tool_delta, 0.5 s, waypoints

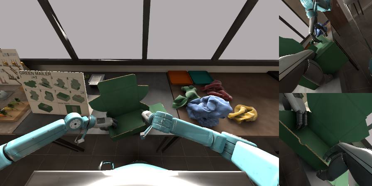R 43 545 228, 3 100 -8, -36 9 93, 40, tips 15 19 125, 21 74 125, 4 75 125. L -173 585 221, 14 99 6, -92 15 -36, 21, tips 16 -29 124, 21 -65 125, 4 -65 125. Base. Head 0 49. Camera 1452, 0 75 66, 100 0 0

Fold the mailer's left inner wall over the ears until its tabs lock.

R496498470497500506501t500500500i500500500m499499500 L500501505500500500503t497504501i500500500m500501500 B500500500 E501500
